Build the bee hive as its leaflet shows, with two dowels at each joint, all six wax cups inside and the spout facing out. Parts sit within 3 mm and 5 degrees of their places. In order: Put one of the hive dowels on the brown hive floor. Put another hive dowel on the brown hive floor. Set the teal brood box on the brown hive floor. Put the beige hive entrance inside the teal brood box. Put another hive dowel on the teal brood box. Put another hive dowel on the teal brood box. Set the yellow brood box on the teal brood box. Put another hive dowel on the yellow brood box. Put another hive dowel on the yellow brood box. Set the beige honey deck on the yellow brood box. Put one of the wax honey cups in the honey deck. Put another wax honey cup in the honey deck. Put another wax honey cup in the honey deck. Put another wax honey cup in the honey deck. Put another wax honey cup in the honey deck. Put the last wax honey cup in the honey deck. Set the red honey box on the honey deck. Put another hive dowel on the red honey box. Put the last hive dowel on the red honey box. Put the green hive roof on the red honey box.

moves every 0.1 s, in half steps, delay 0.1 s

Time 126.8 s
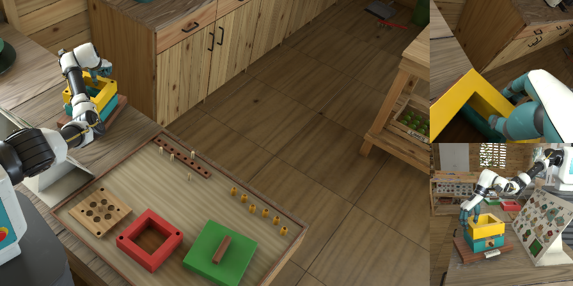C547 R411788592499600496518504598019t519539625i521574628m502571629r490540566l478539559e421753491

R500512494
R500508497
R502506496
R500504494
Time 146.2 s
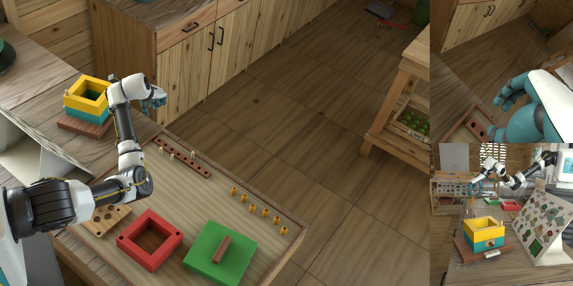C547 R470772538500600502544498590028t515525624i523568625m506568625r490540566l478539560e463757443

hold
hold
hold
hold
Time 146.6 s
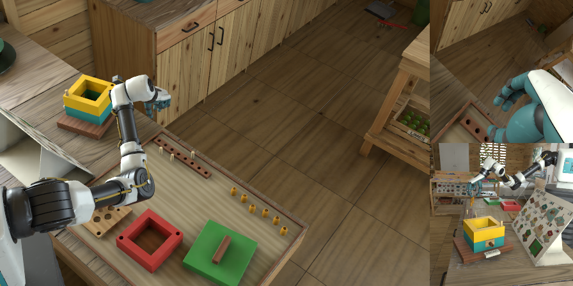C547 R471772538500600502545498589028t515525624i523568625m506568625r490540566l478539560e464757441

hold
R517510475500506500500
R533530458498514499500
R533554458497522501500
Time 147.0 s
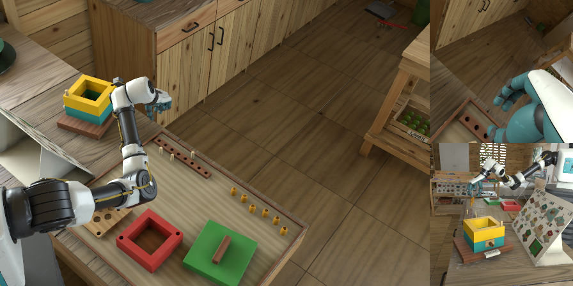C547 R474774535500600502547498588028t515525624i523568625m506568625r490540566l478539560e466758439

R519574469497526501500
R508584479497526501500
R505582485498522499500
R503568488498516499500
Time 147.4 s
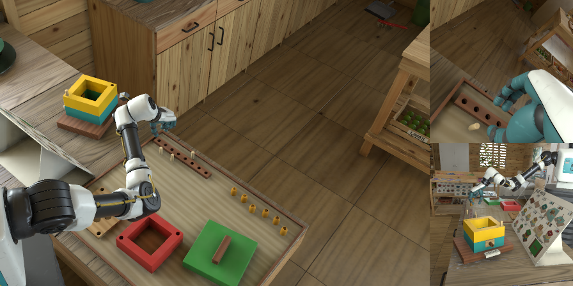C547 R478790529499600500562500578028t515525624i523568625m506568625r490540566l478539560e469762432

R501552494
R499526497
hold
hold
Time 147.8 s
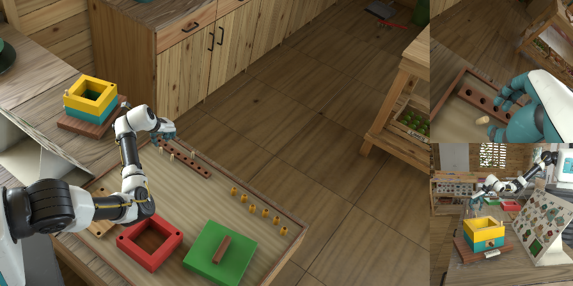C547 R478800528500600500566501575028t515525624i523568625m506568625r490540566l478539560e466766430

hold
R499516497
R500534500
R502542501500502500500
R500534500
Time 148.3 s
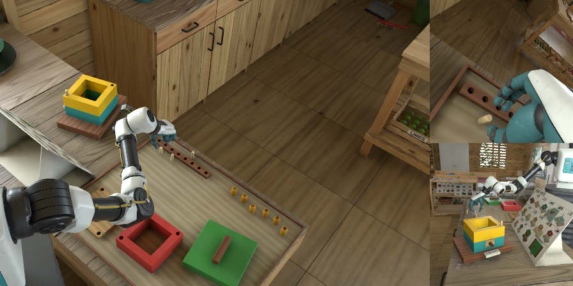C547 R478804528500600499566501575028t515525624i523568625m506568625r490540566l478539560e465767430

R498528499
R499520497
R498508499
R499502497
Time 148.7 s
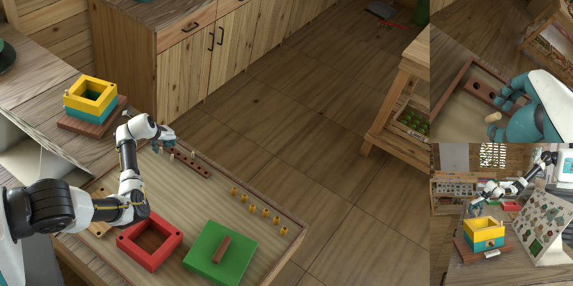C547 R479810529500600499567501575028t515525624i523568625m506568625r490540566l478539560e462769429

hold
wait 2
Rt500506500i500496500m500496500
hold
Ri500496500m500496500
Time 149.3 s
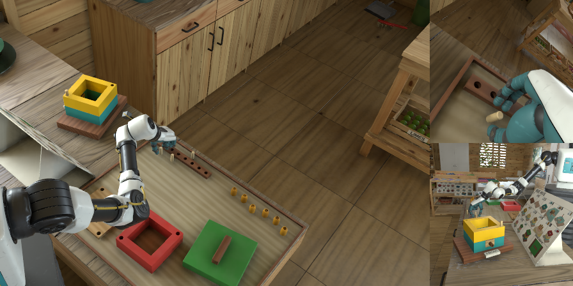C547 R479811529500600500567501575026t515526625i523568625m506568625r490540566l478539560e462769429

Rt500505500i500496500m500496500
Rt500504500i500496500m500496500
Rt500505500i500496500m500496500
Rt500505500i500496500m500496500
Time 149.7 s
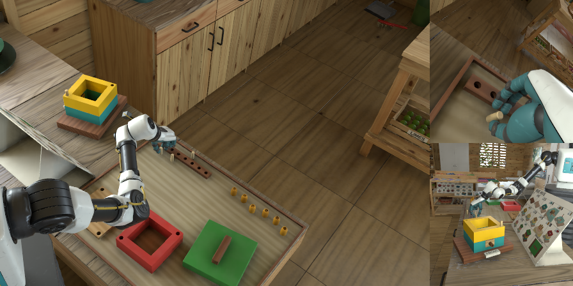C547 R479811529500600500567500575014t515533625i524562625m506562625r490540566l478539560e462769429

Rt500505500i500496500m500496500
Rt500505500i500496500m500496500
Rt500500499i500501500m500495500
Rt500500499i500501500m500495500
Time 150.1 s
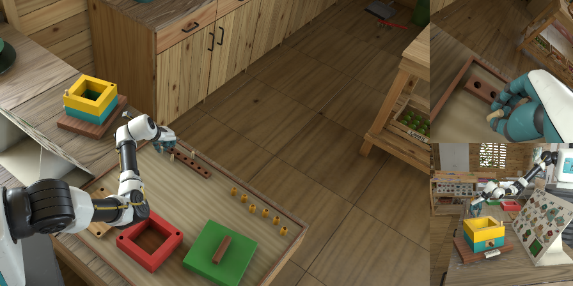C547 R479811529500600500567500575005t515537625i524558626m506557625r490540566l478539560e462769429

R498490499t500506498i500497499m500500499
R498482499t501512498i499494499m500500499r500500498l501501498
R498472499t501511498i499495499r500500497
R501462498i499495498m500497498l501501497
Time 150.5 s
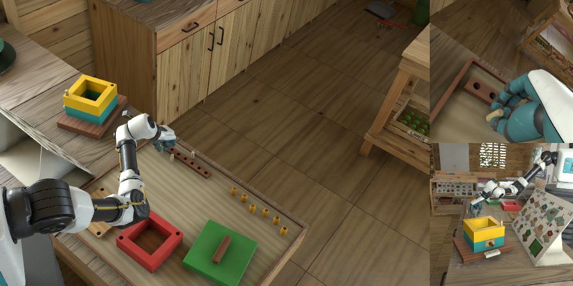C547 R479810529500600500567500575003t515539624i524559626m506556625r490540565l479539559e462769429

R502444501500498500500i499493497r500500497
R504426506500496500500t502508497r500500497l500500498
R506412512500490500500i498493498r500500497l500500498
R510404516500486500500r500500497l500500498
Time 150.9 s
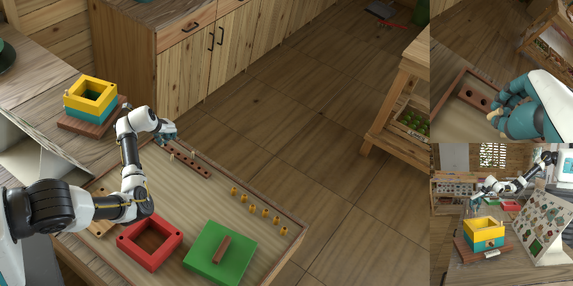C547 R479799530500600500566500575001t514540625i525559625m506555624r490540562l479540556e465766431

R513402524500482500500t502509497l500501498
R517406533500478500500i498492498r500501497l500501498
R527418546500478500500l500501498
R536436559500480500500i498492497m500498500l500501498
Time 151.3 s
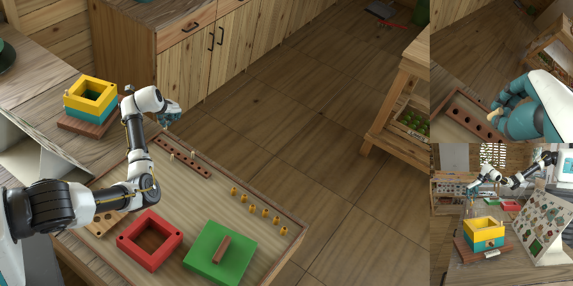C547 R482780535500600500555500583001t514541624i524559626m506555624r490540559l478541554e469757438

R537462562500484500500t503510497i498491497r500501499l500501498
R532484553500488500500t503511496
R517496528m500498499r499501499
Rr499501499
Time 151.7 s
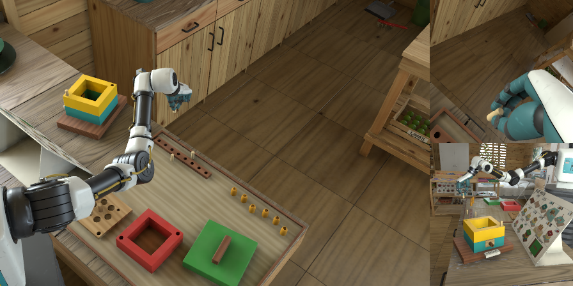C547 R490772547499600498545502589001t514541624i524559626m506554624r490542557l478542551e462746451

hold
R500496496503500499500
hold
hold
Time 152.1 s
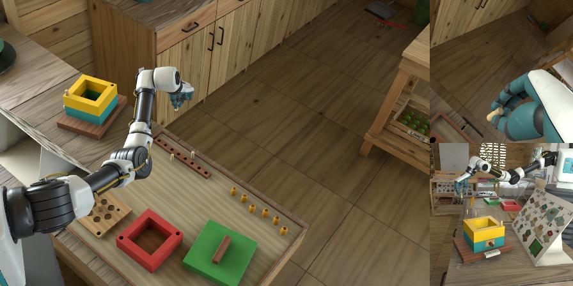C547 R491772549499600499544501590001t514541624i524559626m506554624r490542556l478542551e462745452

B503500504
B511502516
Ri498490496r500501500 B521505532
B529507546
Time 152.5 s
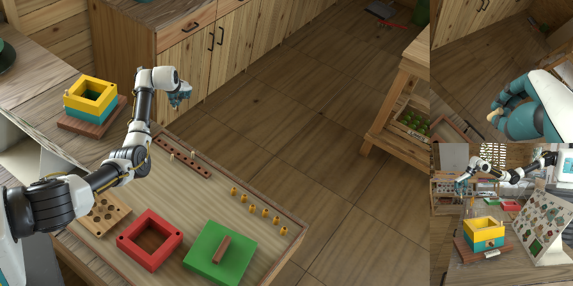C547 R487771552499600500542500591001t514541624i524559626m506554624r490542556l478542551e459745455

B535508555
B536508557
B533507553
B525506541
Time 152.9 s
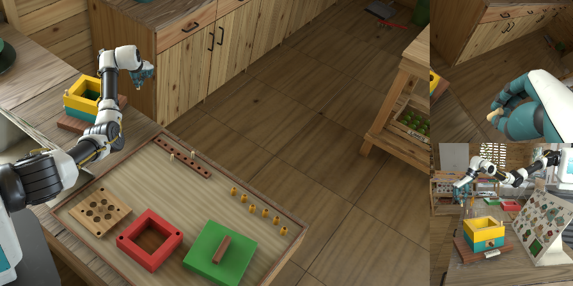C547 R447772579499600499528501596001t514541624i524559626m506554624r490543556l478542551e435745478

B517504526
B506501510
hold
Rt504511497m500499500
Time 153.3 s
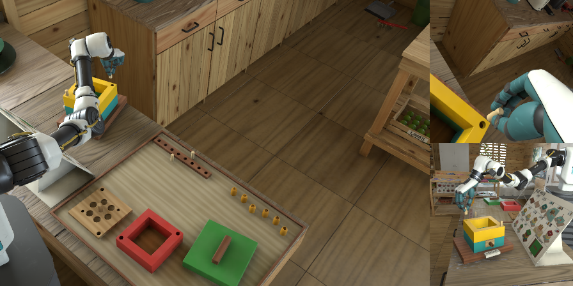C547 R424772590500600499520501598001t514541624i524559626m506554624r490543556l478542551e423745487

hold
hold
hold
hold
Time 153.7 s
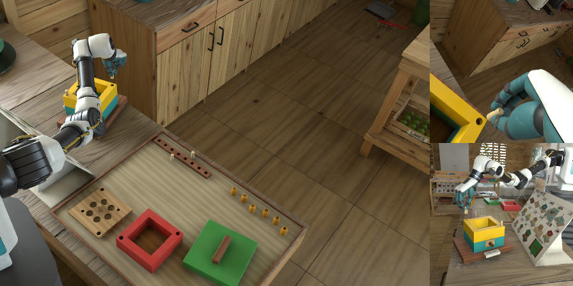C547 R426772589499600499520501598001t515541625i524559626m506554625r490543556l478542551e422745488

hold
hold
hold
R502516491502500501500
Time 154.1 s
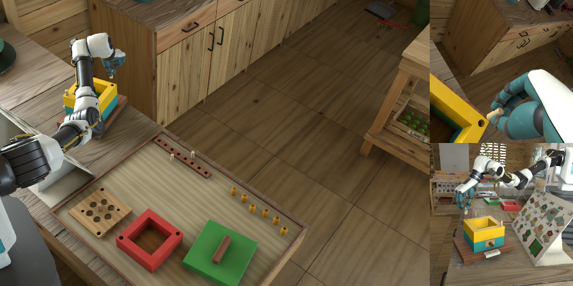C547 R425772589500600499520501598001t515541625i524559626m506554625r490543556l478542551e422745488

R502536489504500501500
R502538491
R501524496502500501500
R500510497
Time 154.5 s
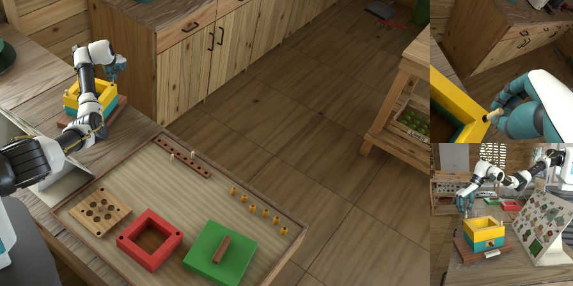C547 R426779588499600501520499598001t515541625i524559626m506554625r490543556l478542551e425749485

hold
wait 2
R501496496
R501498496
R500502497
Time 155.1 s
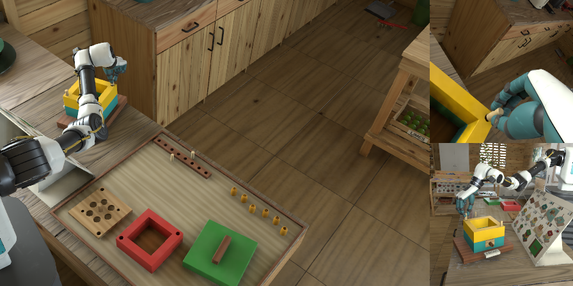C547 R426780588499600501520499598001t515541625i524559626m506554625r490543556l478542551e425749485

R500504497
R500506497
R500512494
R498516496
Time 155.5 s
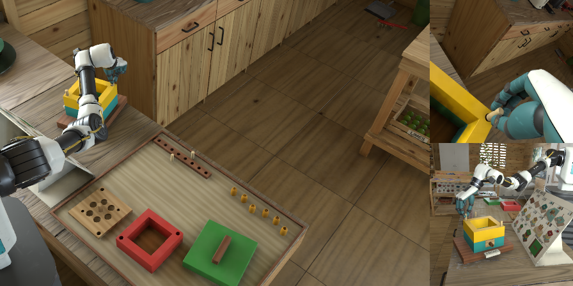C547 R426781589499600501520499598001t515541625i524559626m506554624r490543556l478542551e425749485

R498512499
hold
Rt504511496i498490496m500501500
hold
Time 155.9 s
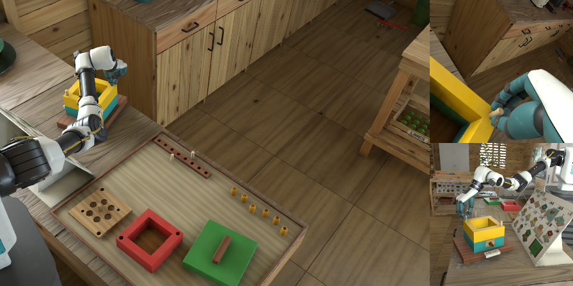C547 R426783588499600501520499598001t515540625i524559626m506554624r490543556l478542551e424750484

hold
Rt502505498i499495498
Rt500500501i500500501m500499500
Rt500498500i500502500m500502500
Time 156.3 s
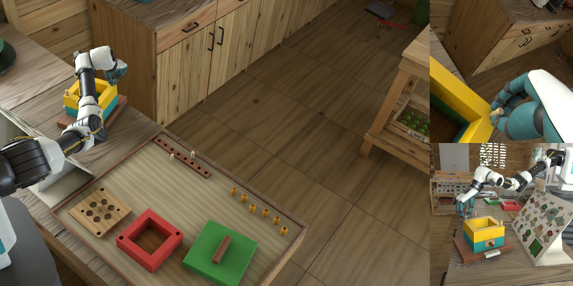C547 R426783588499600501520499598002t515540624i525559625m506554624r490543556l478542551e424750484

Rt500496500i500504500m500505500
Rt500488499i500510499m500512501r500499502l500499501
Rt500484499i499513499m500515501r500500504l500500503
Rt500489500i499506500m500509501r500499504l500499504
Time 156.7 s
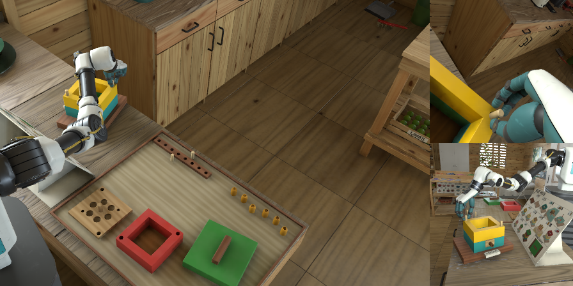C547 R426784589499600501520499598017t515532625i525566625m506562625r490542557l478541552e424750484

Rt500496500i499500500l501497504
Rr500497504l501498505
Ri500498500r500498504
R501490496r500499505
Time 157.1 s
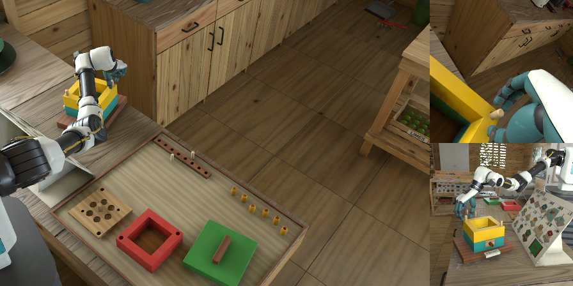C547 R426784589499600501520499598029t515525624i524569625m506569625r490540563l478539558e424750484

R501484496r500500502l500500502
R500470497r500500502
R500456497
R500450497
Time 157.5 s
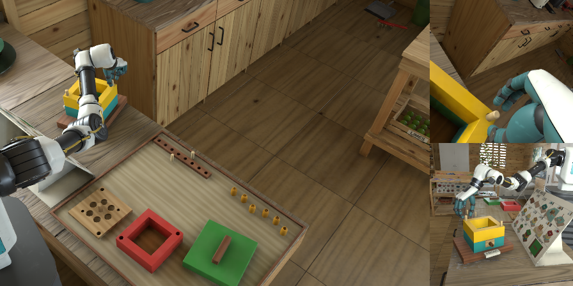C547 R426780589499600501520499598028t515525624i524569625m506569625r490540566l478539560e425749485

R500454497l501500500
R498468496
R498482496
hold
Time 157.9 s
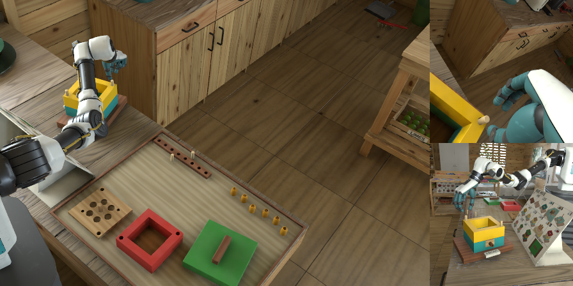C547 R426773589499600501520499598028t515525624i524569625m506569625r490540566l479539560e425746486

hold
hold
B498500500
B491500500
B480500500
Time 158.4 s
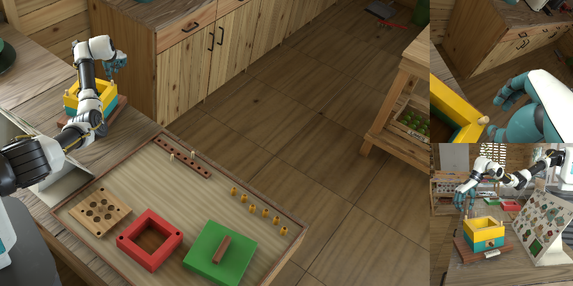C547 R426773589499600501520499598028t515525624i524569625m506569625r490540566l479539560e425746486

B469500500
B459500500
B451500499
R502494491 B445500499
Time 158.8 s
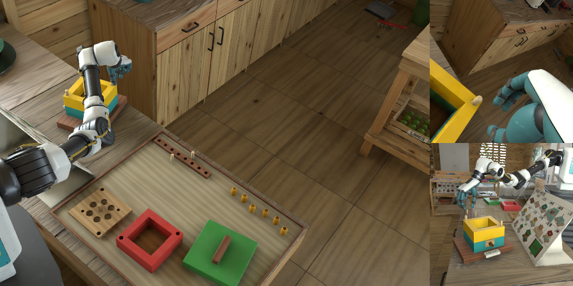C547 R434773579499600501520499598028t515525624i524569625m506569625r490540566l479539560e434746475

B439500499
B436500500
B433500500
B434500499
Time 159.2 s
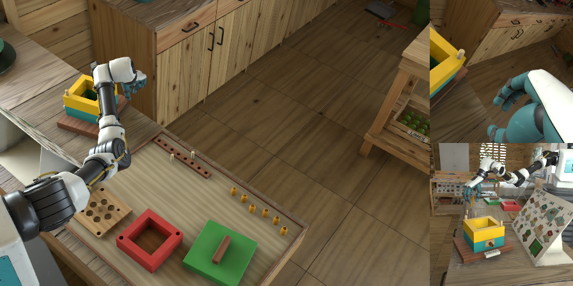C547 R449773557499600501520499598028t515525624i524569625m506569625r490540566l479539560e448746454

B436500499
B440500500
B445500500
B451500499
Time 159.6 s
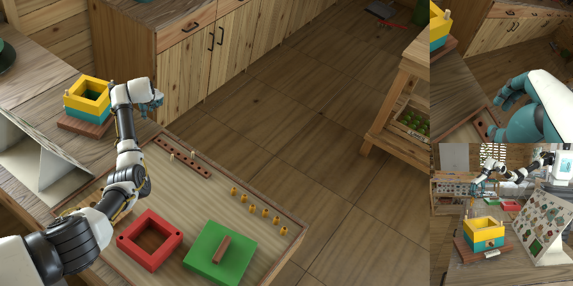C547 R467772534498600501520499598028t515525624i524569625m506569625r490540566l479539560e464746432

B459500499
B469500500
B479500500
B489500500
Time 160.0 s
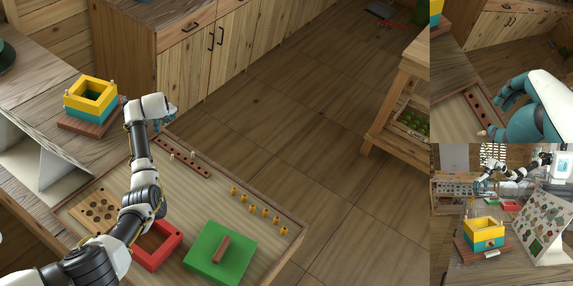C547 R478772518498600501520499598028t515525624i524569625m506569625r490540566l479539560e475746417

hold
hold
hold
hold
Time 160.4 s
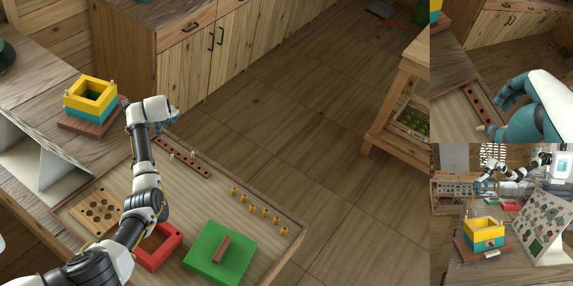C547 R479773517499600501520499598028t515525624i524569625m506569625r490540566l479539560e477746414

hold
hold
hold
hold
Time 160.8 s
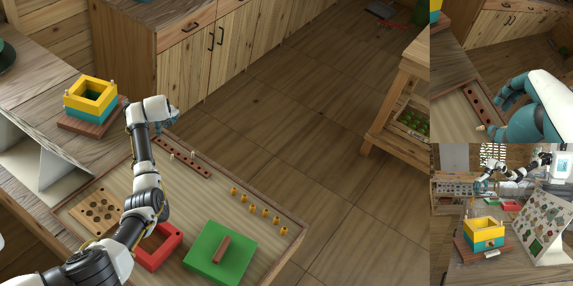C547 R479773517499600501520499598028t515525624i524569625m506569625r490540566l479539560e477746414

R494496495500498500500t500499500i500501500m501501500
R474496478500486500500t500497500i500503500m501503500
R450496460500474500500
R438496450500464500500
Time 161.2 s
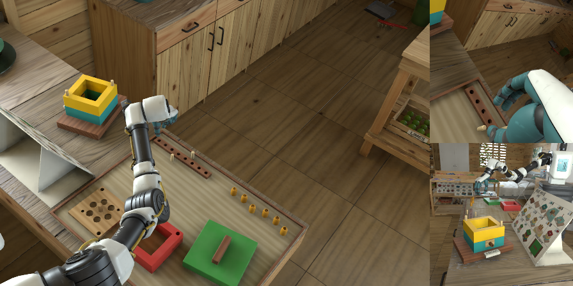C547 R477773516499600501516499599031t515524624i524570625m507570625r490540566l479539560e478747413

R436494448500460500500
R439496451500460500500
R442498453499460502500
R447498455499460502500
